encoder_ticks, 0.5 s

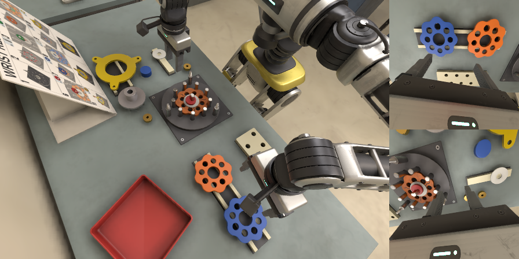R joints 100 28 -97 115 -83 85 -100, 356 -59 108, 0 0 -100, 12 -99 0, 50. L joints 79 87 -73 116 -89 95 -156, 348 400 115, 0 0 -100, -8 -100 -1, 99. Torso joints 365. Base. Camera 547 384 566, -27 -37 -89, -89 45 8
3181,2364,948,3359,1101,3012,906,50,2941,3037,1215,3362,1040,3129,270,99,365,0,0,2048

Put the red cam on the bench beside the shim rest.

3174,2150,965,3216,1113,3008,977,50,3064,2920,1098,3434,1059,3131,362,99,363,0,0,2048
